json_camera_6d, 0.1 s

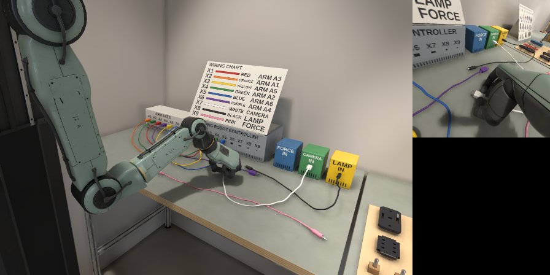R 72 139 1002, -5 73 68, 99 12 -5, 3, tips 23 40 129, 24 70 130, 8 54 76, -14 52 67. Base. Camera 493, 4 -93 -36
{"arm": {"position": [0.072, 0.139, 1.002], "rotation": [0.123, -0.671, 0.731, 0.991, 0.123, -0.055], "gripper": 0.003, "thumb": [0.023, 0.040, 0.129], "index": [0.024, 0.070, 0.130], "middle": [0.008, 0.054, 0.076], "ring": [-0.014, 0.052, 0.067]}, "base": [0.000, 0.000, 0.000]}

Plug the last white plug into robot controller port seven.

{"arm": {"position": [0.071, 0.147, 1.002], "rotation": [0.118, -0.673, 0.730, 0.991, 0.121, -0.049], "gripper": 0.000, "thumb": [0.025, 0.054, 0.123], "index": [0.027, 0.055, 0.121], "middle": [0.008, 0.054, 0.076], "ring": [-0.014, 0.052, 0.067]}, "base": [0.000, 0.000, 0.000]}
